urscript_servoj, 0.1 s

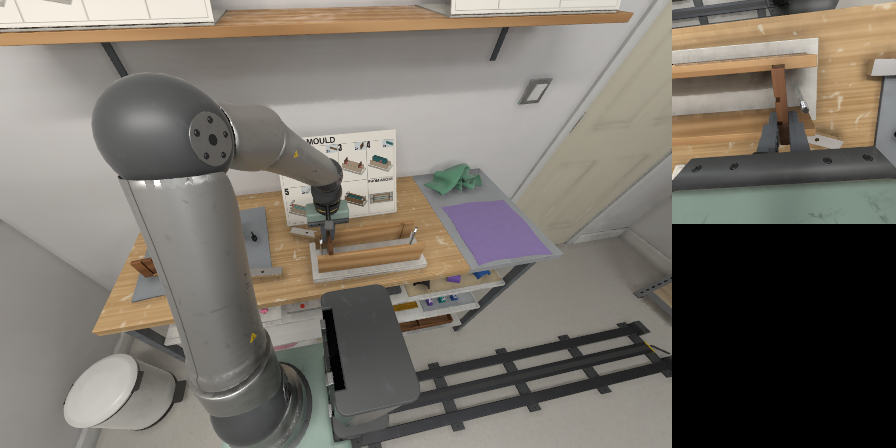R joints 87 18 -32 120 13 46 -37, -136 -377 969, 0 0 -100, 100 -1 0, 11. Torso joints 516. Base. Head -100 48. Camera -81 73 1526, -12 -66 -74, -98 17 0
servoj([1.5226, 0.3091, -0.5587, 2.0963, 0.2345, 0.7956, -0.6461])
rq_move(229)
set_torso([0.516])
set_base([0.000, 0.000, 0.0000])
set_head([-1.7451, 0.8380])

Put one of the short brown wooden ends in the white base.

servoj([1.5313, 0.3278, -0.5504, 2.1058, 0.2509, 0.7698, -0.6607])
rq_move(255)
